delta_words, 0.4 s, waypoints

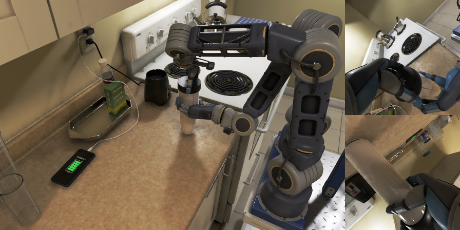R 52 548 757, -38 0 92, -92 0 -38, 64, tips 13 1 106, 18 77 107, 4 77 106, -10 77 103. L 62 472 759, 0 100 0, -28 0 -96, 81, tips 13 11 103, 18 -83 106, 3 -81 105, -11 -78 102. Camera 686, -1 63 78, 100 1 0

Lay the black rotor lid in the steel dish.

R right 0 close 15t500533498i500488501m500484499r501492500 L left 2 away 2 ccw 16 close 4t500500500i500507500m500500500r500500501
